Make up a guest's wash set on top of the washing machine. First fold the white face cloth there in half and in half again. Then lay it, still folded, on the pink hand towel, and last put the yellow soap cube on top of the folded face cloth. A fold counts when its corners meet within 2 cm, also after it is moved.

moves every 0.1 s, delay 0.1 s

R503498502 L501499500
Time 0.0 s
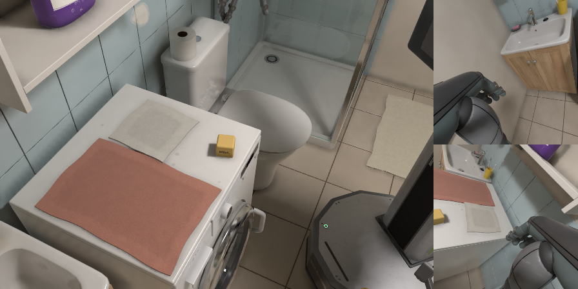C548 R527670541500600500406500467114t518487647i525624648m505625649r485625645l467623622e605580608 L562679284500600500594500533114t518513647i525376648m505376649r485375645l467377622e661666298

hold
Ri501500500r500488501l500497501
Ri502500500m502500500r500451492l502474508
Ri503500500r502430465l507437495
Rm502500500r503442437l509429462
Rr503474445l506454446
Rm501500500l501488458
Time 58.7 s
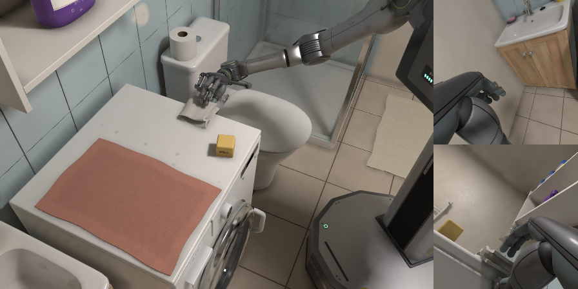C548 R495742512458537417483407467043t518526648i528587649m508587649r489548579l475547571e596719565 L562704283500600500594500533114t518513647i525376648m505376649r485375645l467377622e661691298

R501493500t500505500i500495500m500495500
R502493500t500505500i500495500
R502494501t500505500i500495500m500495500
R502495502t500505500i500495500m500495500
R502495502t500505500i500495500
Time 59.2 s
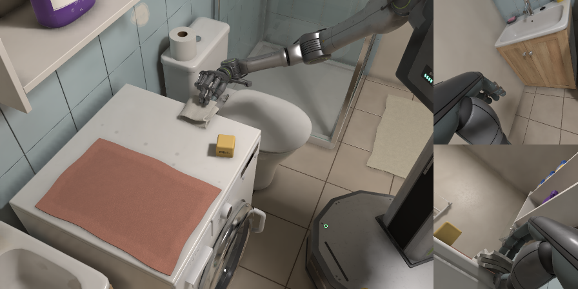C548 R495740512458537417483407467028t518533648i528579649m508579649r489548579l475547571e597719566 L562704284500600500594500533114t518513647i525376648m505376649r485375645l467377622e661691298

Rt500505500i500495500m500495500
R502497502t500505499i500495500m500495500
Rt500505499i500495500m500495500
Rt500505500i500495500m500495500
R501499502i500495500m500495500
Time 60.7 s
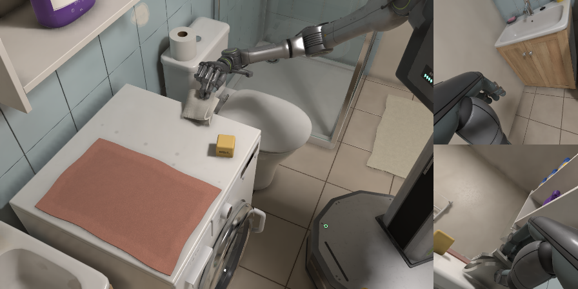C548 R495730512459542419481409462012t519536649i529567650m508563651r489548579l475547571e600716573 L562704284500600500594500533114t518513647i525376648m505376649r485375645l467377622e661691298

R482454456507500496500t501520495i498491498m499492495r500500496l501500497
R476465443507500497500l501501497
R473476434506500497500r500500497l501501497
R471482430506500497500i499492497r500500497
R471485429505499497500m499491496r500500497l500500497
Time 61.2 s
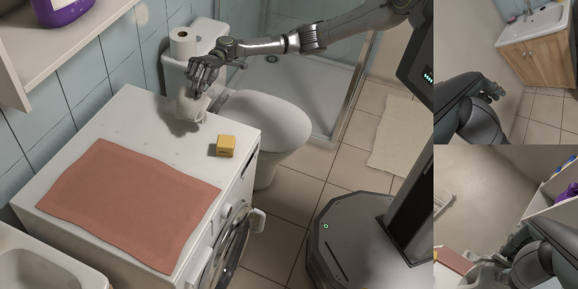C548 R488716494462552423477415454009t518538649i528565650m508564650r489548574l475548567e593713571 L562705283500600500594500533114t518513647i525376648m505376649r485375645l467377622e661691298

R470487429505499498500r499500497l500500497
R470489428505500498500r499501497
R470491427505500498500t501519495r500501497l500501497
R470493427504500498500r500501497
R470495427504500498500r500501498l500501498
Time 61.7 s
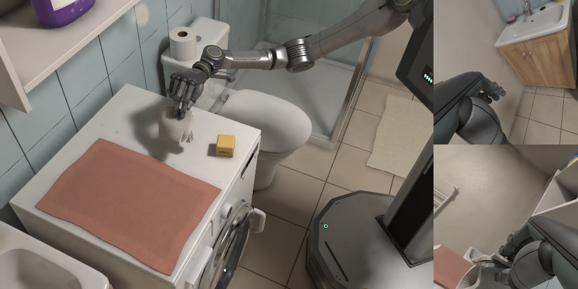C548 R476712467465558427474419448009t518537649i529564649m508564651r488548569l474548562e578715550 L562705283500600500594500533114t518513647i525376648m505376649r485375645l467377622e661691298

R470497427m499490495r499502498l500501499
R471500427503500499500l500501499
R471503427
R471505428r500501499
R471506428
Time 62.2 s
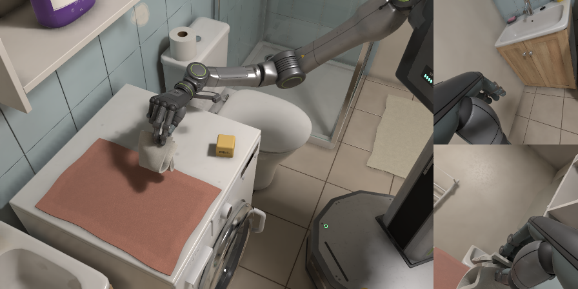C548 R464712439466561429473421445009t518537650i529564649m508564650r488550567l474550561e566711524 L562705283500600500594500533114t518513647i525376648m505376649r485375645l467377622e661691298

R473508430
R478512440r500501500
R483516452501500500500
R487519463
R494526479
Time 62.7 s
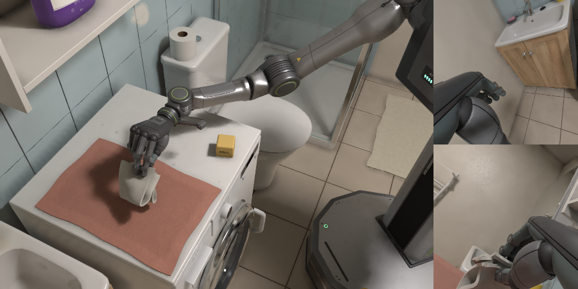C548 R454716416466561429473421445009t518537650i529564649m508564650r488551566l474550560e555699501 L562705283500600500594500533114t518513647i525376648m505376649r485375645l467377622e661691298

R503536499502500499500
R512542518
R517540530502500499500
R518531532502500499500
R516522529
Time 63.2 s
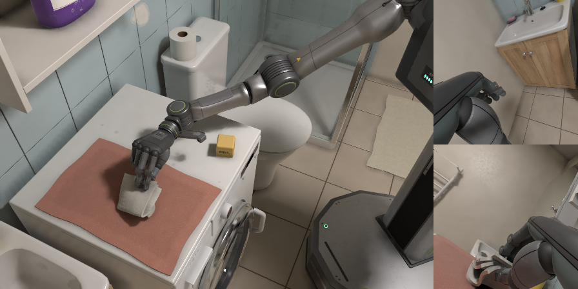C548 R455730417467563430472422443009t518537650i529564649m508563650r488551567l474550560e554696496 L562705283500600500594500533114t518513647i525376648m505376649r485375645l467377622e661691298

R512514521
R508508513501500500500
hold
hold
hold
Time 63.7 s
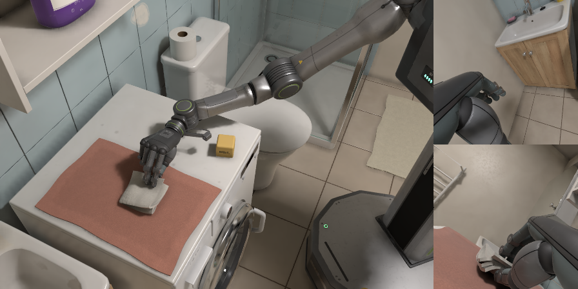C548 R458735423467564431472423442009t518537650i529564649m508563650r488551567l474550560e558703502 L562705283500600500594500533114t518513647i525376648m505376649r485375645l467377622e661691298

hold
hold
hold
R502498502
R503497503
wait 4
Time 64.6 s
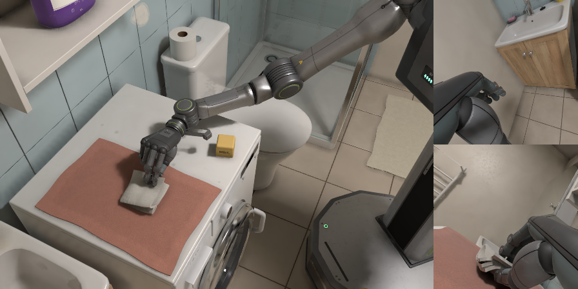C548 R459735424467564431472423442009t518537650i529564649m508563650r488551567l474550560e559704503 L562705283500600500594500533114t518513647i525376648m505376649r485375645l467377622e661691298

R502497501m499491496
R502496501t501511496i499501499m499500498r500499502l501499502
R502495501t500496499i500516501m500516500r500499505l501499504
R501495502t500485498i500521500m499524499r500497510l501497508
R501495502t500482499i499519499m499522499r500498505l500498505
R501494502i499514499m499514499r500500502
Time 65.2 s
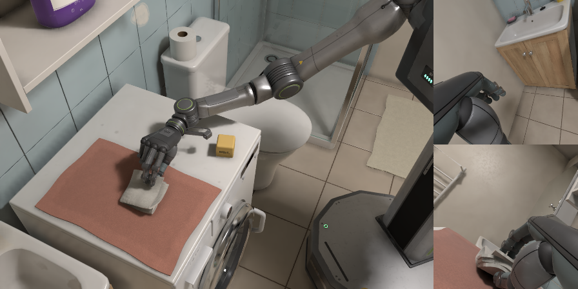C548 R459734424467564431472424442035t518529648i529581650m508582649r488549574l475547567e559704503 L562705283500600500594500533114t518513647i525376648m505376649r485375645l467377622e661691298

R502494501t500495500i500507500r500500502l500500502
R502495501m500502500
R502495501t500501500
R502495501r500500502l501500502
R502495502
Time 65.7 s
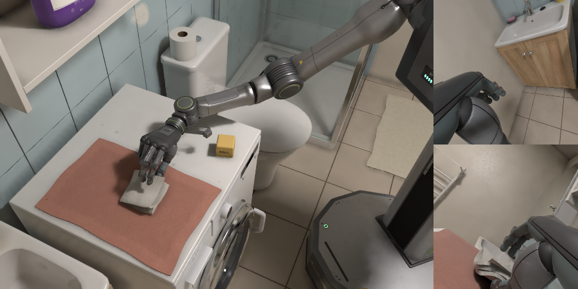C548 R459733424467564431472424442053t518520648i528591649m507591649r488548577l474547569e559704504 L562705283500600500594500533114t518513647i525376648m505376649r485375645l467377622e661691298

R502495503
R502495504
R503494505
R505494507
R507495511
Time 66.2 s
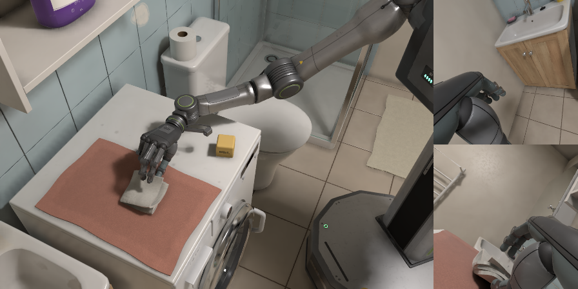C548 R459731425467564431472424442053t518521648i528591649m507591649r488548578l475547571e559705505 L562705283500600500594500533114t518513647i525376648m505376649r485375645l467377622e661691298

R509495517
R511494521501500499500
R510486519505500497500
R508477514511500494500
R504473504518499491500
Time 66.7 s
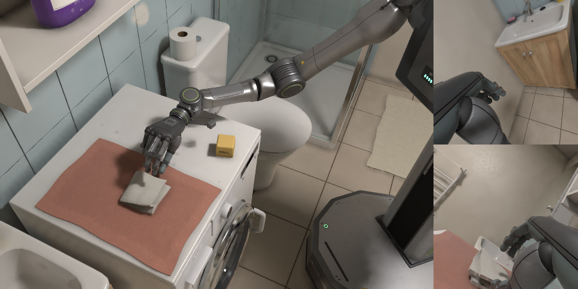C548 R462728431468568434470427439053t518521648i528591649m507591649r488548578l475547571e563710512 L562705283500600500594500533114t518513647i525376648m505376649r485375645l467377622e661691298

R501476496523500489500
R497483487526500487500
R494491479529501486500
R491498473530501486500
R490502469531501486500
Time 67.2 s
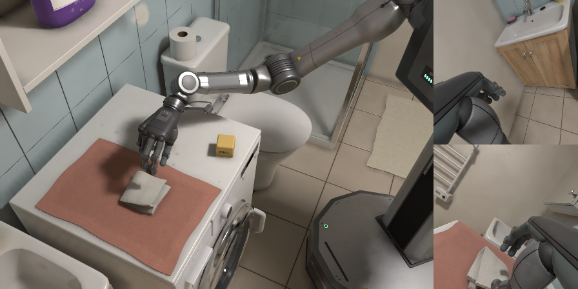C548 R462724427482590460461456419053t518521648i528591649m507591649r488548578l475547571e555699504 L562705283500600500594500533114t518513647i525376648m505376649r485375645l467377622e661691298

R491504470529501487500
R493504473525500489500
R497502480519500492500
R500500489512500495500
hold
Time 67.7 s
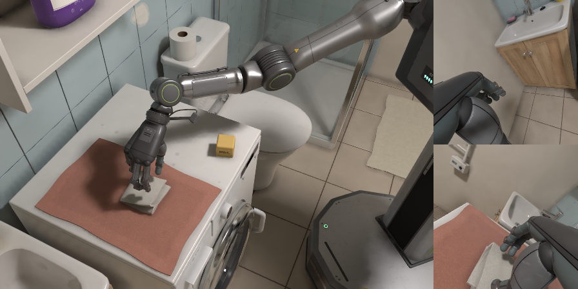C548 R459726418495599489457488411053t518521648i528591649m507591649r488548578l475547571e547680486 L562705283500600500594500533114t518513647i525376648m505376649r485375645l467377622e661691298

hold
hold
hold
hold
hold
R503499502499507501500t500502500i500498500m500499500
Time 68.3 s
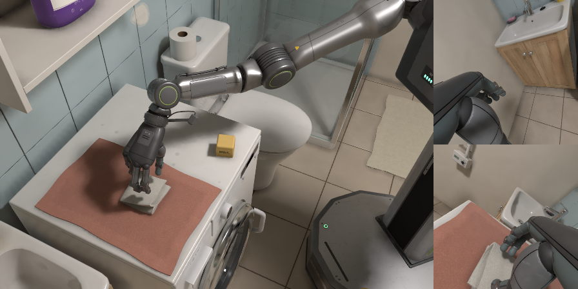C548 R459726418497600492456492410053t518521648i528591649m507591649r488548578l475547571e546676483 L562705283500600500594500533114t518513647i525376648m505376649r485375645l467377622e661691298

R504500503498515501500t500505500i500495500m500496500
R506502504497523502500t500508500i500492500m500492500
R508502504496530503500t500510500i500490500m501490500
R509501504495536504500t500510500i500495500m501489500
R510501504495541505500t500503500i500495500m500496500
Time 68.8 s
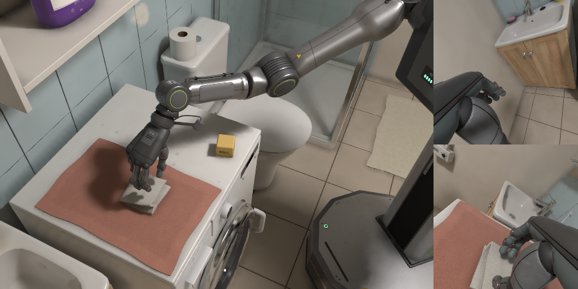C548 R460727418493599491440489421037t518528648i528582649m507584649r488548578l475547571e551687485 L562705283500600500594500533114t518513647i525376648m505376649r485375645l467377622e661691298

R510501504495545506500t500503500i500496500m500496500
R510502504496547507500i500498500m500499500
R509502504497547507500t501506498i499497499m500497499r500500498l500500498
R509502503499547507500t500501500i500499500m500499500r500499500l500499500
R509502503500547508500t500502500i500498500l500499500
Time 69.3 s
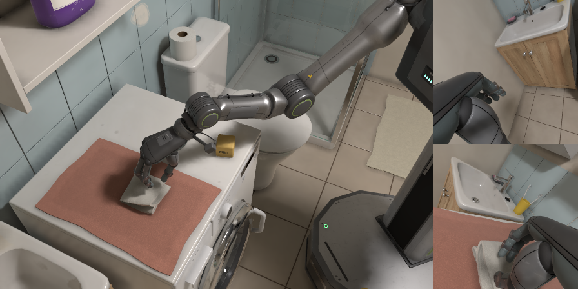C548 R463728419482598492408480467024t518535648i528577649m508577648r488548578l475547570e565704480 L562705283500600500594500533114t518513647i525376648m505376649r485375645l467377622e661691298

R509502502501547508500t500504499i500497499m500498499r500500499l500500499
R509509502502545509500t500499500i500501500m500500501r500500501l500501500
R508517501503541510500
R507525501504531510500i500502501m500501501
R505526500504519509500
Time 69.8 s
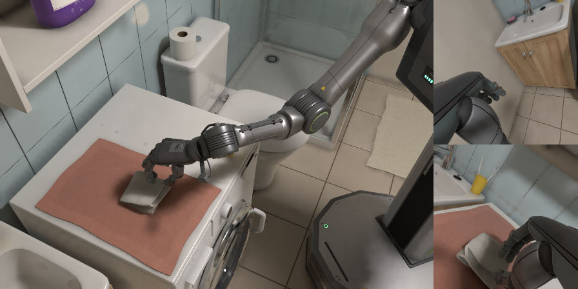C548 R465731421472596506407471524022t518536647i528576649m508576649r488548578l474547570e573703464 L562705283500600500594500533114t518513647i525376648m505376649r485375645l467377622e661691298

R504521501504509507500
hold
hold
Rt500500501
hold
